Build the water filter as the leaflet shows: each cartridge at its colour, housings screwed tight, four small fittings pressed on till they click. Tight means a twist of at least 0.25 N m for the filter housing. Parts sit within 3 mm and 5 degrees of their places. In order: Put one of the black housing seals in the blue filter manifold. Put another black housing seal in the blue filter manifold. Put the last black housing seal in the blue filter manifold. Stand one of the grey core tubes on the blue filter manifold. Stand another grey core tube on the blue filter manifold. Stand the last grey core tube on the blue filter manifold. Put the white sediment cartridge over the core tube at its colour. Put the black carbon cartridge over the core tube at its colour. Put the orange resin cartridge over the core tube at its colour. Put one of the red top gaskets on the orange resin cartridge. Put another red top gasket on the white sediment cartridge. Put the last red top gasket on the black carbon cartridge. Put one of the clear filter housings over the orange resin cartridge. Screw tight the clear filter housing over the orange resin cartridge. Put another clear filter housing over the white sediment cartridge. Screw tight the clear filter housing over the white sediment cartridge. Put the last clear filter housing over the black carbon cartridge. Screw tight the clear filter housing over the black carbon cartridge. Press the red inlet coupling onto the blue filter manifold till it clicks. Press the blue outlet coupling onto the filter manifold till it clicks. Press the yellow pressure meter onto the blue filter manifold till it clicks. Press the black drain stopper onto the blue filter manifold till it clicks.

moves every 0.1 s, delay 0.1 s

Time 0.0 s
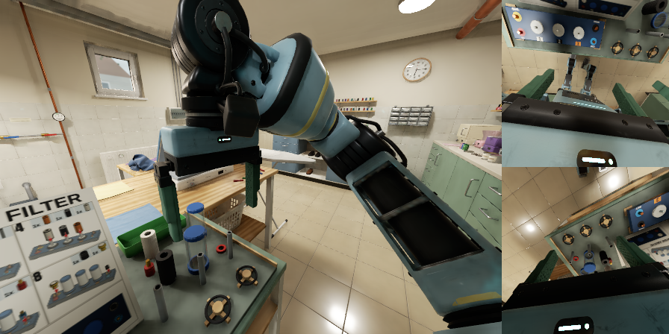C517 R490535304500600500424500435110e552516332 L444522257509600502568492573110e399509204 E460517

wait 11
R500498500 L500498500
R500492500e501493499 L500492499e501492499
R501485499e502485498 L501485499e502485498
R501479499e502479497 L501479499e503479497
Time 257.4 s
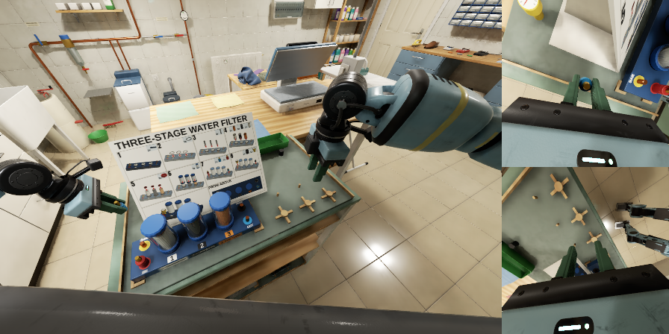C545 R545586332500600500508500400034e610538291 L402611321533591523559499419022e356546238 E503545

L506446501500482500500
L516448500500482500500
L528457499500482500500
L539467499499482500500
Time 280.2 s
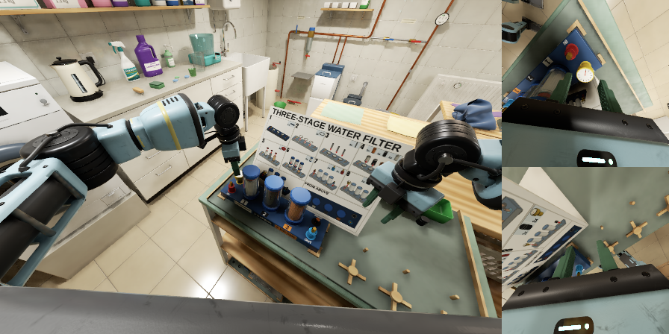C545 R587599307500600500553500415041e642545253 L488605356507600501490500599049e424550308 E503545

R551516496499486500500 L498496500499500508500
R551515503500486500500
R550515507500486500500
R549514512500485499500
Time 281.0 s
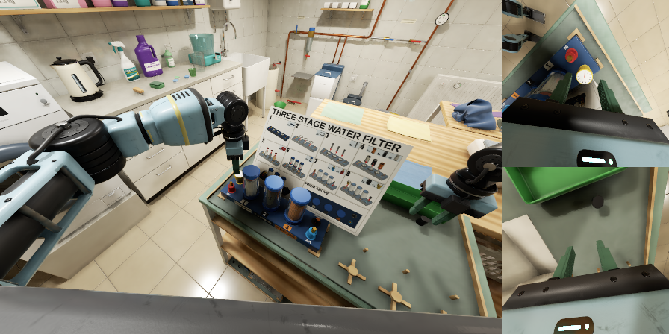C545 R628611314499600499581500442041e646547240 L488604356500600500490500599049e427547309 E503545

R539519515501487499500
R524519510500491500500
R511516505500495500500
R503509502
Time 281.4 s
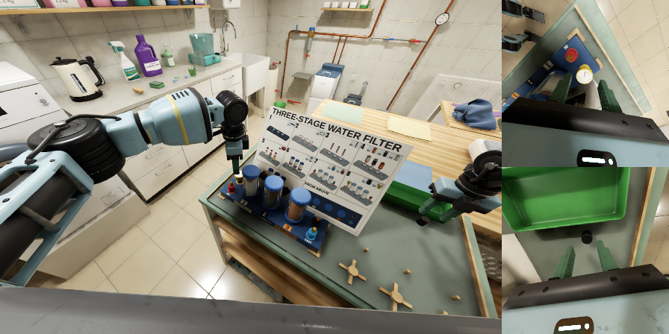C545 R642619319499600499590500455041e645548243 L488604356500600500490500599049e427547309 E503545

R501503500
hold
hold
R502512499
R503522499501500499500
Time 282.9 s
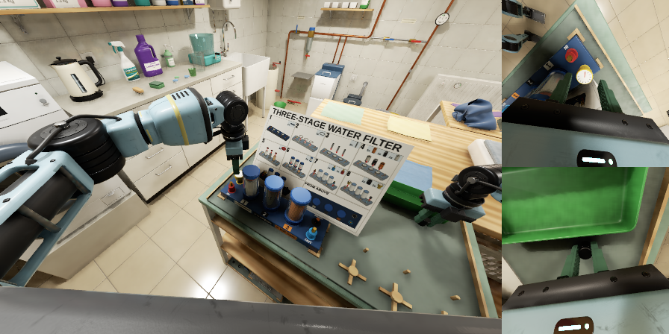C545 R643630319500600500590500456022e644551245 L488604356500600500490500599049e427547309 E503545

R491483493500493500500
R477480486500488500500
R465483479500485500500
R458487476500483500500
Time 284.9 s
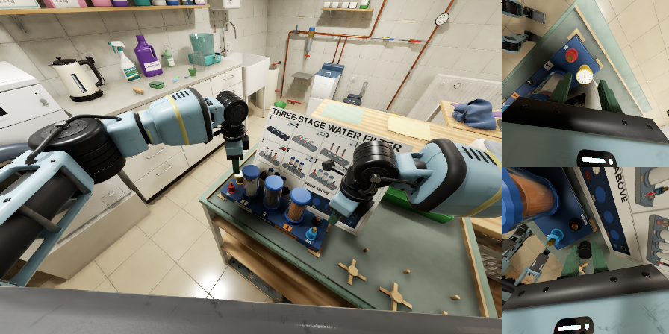C545 R559611312500600499573500569022e629550274 L488604356500600500490500599049e427547309 E503545

R485513508501492500500
R495511503
R500506500
hold
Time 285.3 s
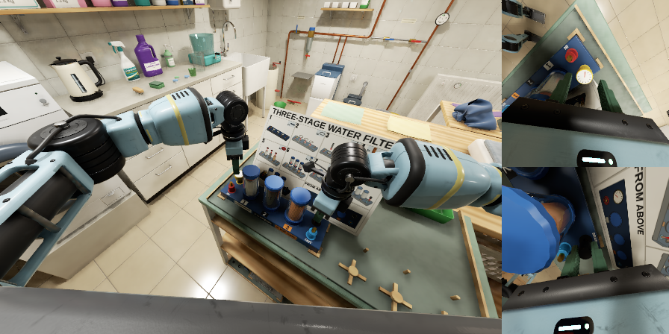C545 R553615315500600500565500576022e622552282 L488604356500600500490500599049e427547309 E503545

hold
hold
hold
R501502500
R501504500
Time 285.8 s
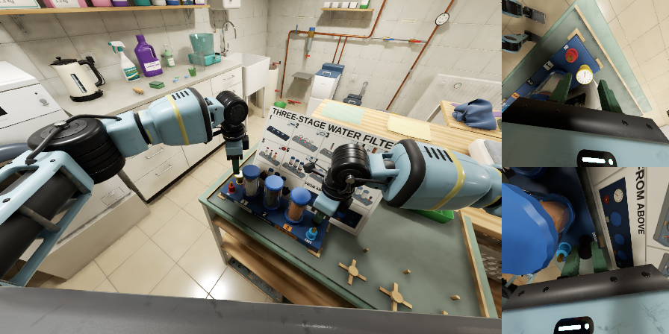C545 R553615315500600500565499576022e622552282 L488604356500600500490500599049e427547309 E503545

R500506500
R500506500
R500505499
R500505499
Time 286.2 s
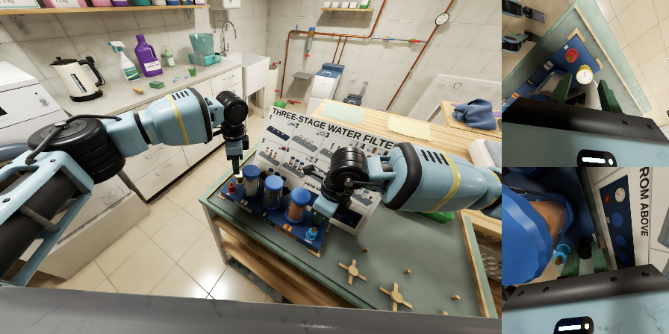C545 R553618315501600500565499576022e622553281 L488604356500600500490500599049e427547309 E503545

R500505499
R500505499
R500506499
R500506499
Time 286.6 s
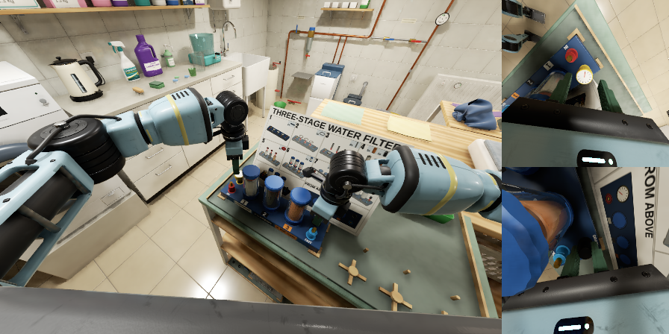C545 R553620315500600501565499576022e622554281 L488604356500600500490500599049e427547309 E503545

R500506499
R500506499
R500506499
R500505499
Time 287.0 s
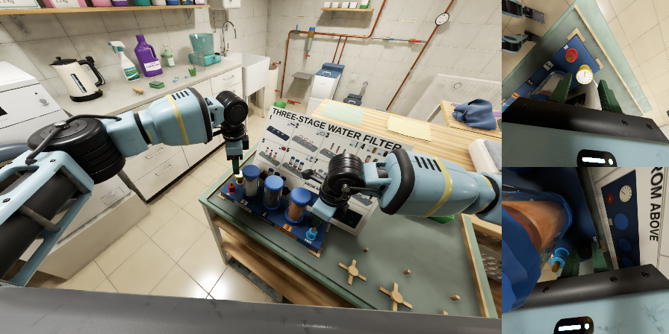C545 R553622315500600500565499576022e622555281 L488604356500600500490500599049e427547309 E503545

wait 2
R500504499
R500502499
R501500499
R501498499
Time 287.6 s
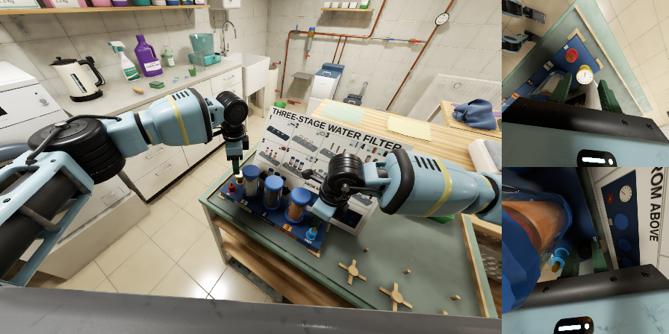C545 R553622315500600500565499576022e622555281 L488604356500600500490500599049e427547309 E503545

R500497499
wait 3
R500500499
hold
hold
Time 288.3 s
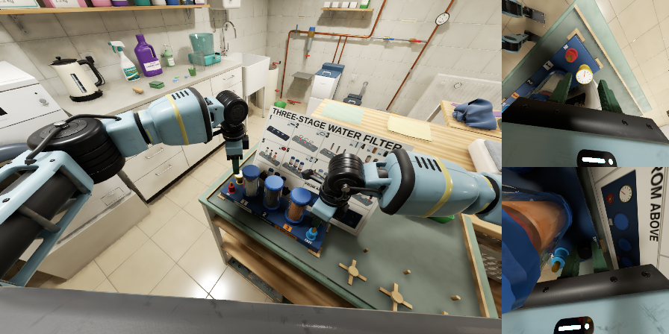C545 R553622315500600500565499576022e622555281 L488604356500600500490500599049e427547309 E503545

hold
R500500500
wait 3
R500500500500500500515
R500500500500500500512
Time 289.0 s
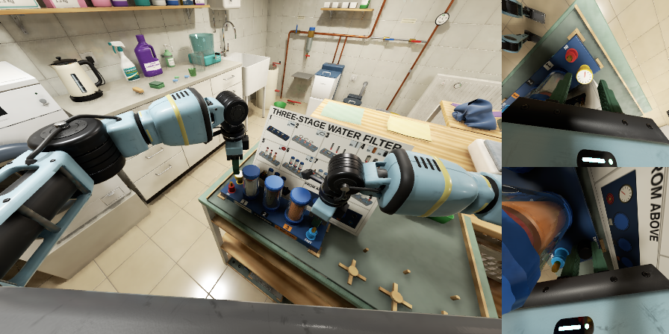C545 R553622315500600500565499576022e622555281 L488604356500600500490500599049e427547309 E503545

hold
hold
hold
R500492500 L495496500
R501481499 L488489499500500500511
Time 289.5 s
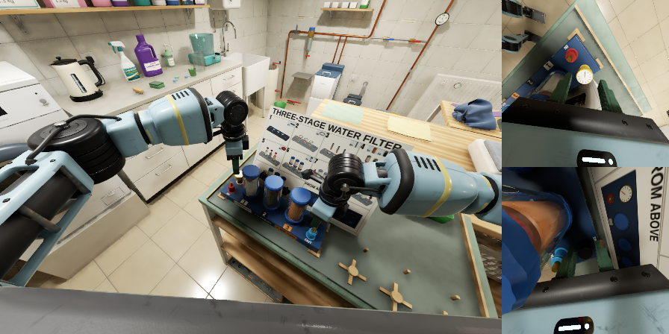C545 R553622315500600500565499576034e622555281 L488604356500600500490500599049e427547309 E503545

R502472495 L480480498
R503470490500500500526 L473473497
R505466482 L469469497
R506459474 L467470496
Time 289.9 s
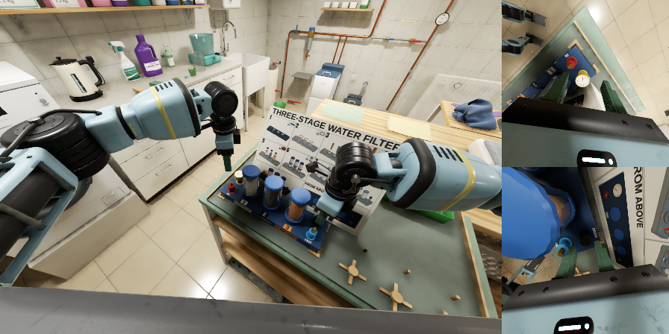C545 R554611313500600501565499576036e624551280 L480596355500600500490500599060e419543307 E503545

R508455471 L473475496
R509455471e513476484 L481481498
R509461475 L490489499
R506469481
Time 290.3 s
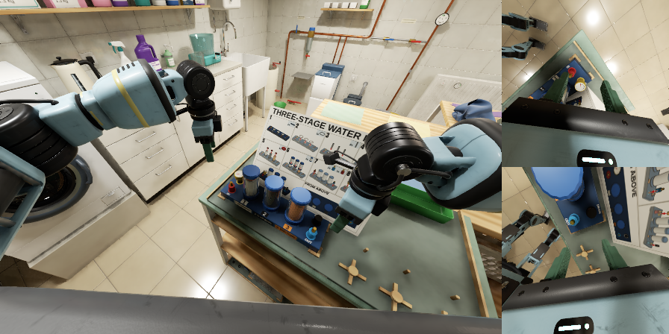C545 R557593301500600501565499576060e630542274 L469585354500600500490500599060e410539304 E503545

R503481489
R501491496
hold
hold
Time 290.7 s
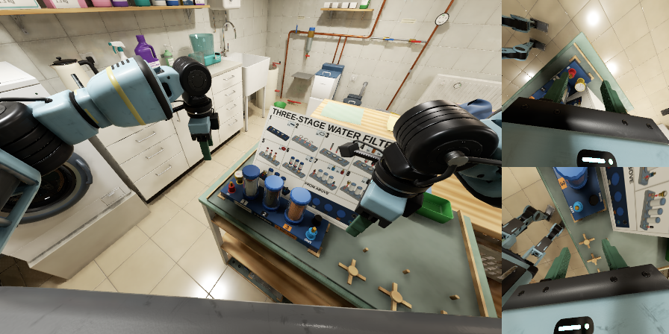C545 R559584296500600500565499576060e632538271 L468584354500600500490500599060e409538304 E503545

hold
hold
hold
hold
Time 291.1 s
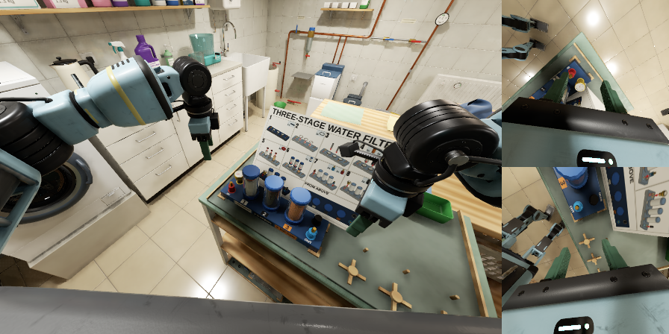C545 R559584296500600500565499576060e631538271 L468584354500600500490500599060e409538304 E503545

hold
hold
hold
hold
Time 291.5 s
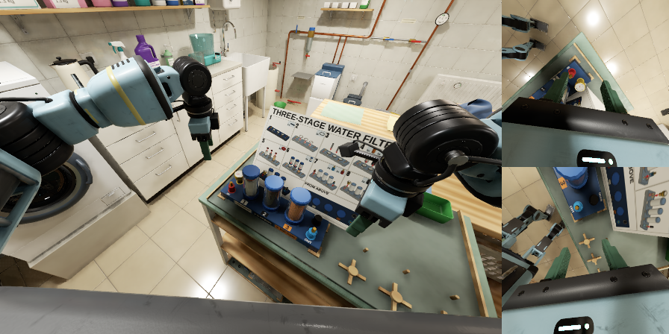C545 R559584296500600500565500576060e631538271 L468584354500600500490500599060e409538304 E503545

done
